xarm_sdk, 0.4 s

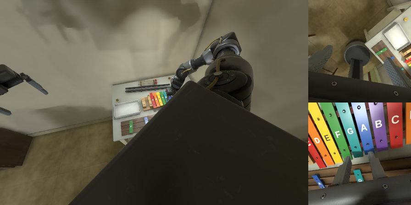R 325 -520 97, 9 13 -99, -60 -78 -16, 36. L 589 102 503, 0 0 -100, 0 -100 0, 110. Base. Head -49 57. Camera 96 -53 819, 36 -41 -84, -75 -66 0
right.set_servo_cartesian([325.1, -519.6, 97.2, -170.8, 0.3, -37.3])
right.set_gripper_position(280)
left.set_servo_cartesian([589.5, 101.8, 503.4, -180.0, 0.0, 0.0])
left.set_gripper_position(850)
base.move(0.0, 0.0, 0.0)
head.move(-48.7, 57.3)

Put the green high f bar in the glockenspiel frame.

right.set_servo_cartesian([350.5, -426.7, 98.3, -173.2, 0.2, -38.4])
left.set_servo_cartesian([589.7, 102.0, 503.3, -180.0, 0.0, 0.0])
head.move(-48.6, 57.3)
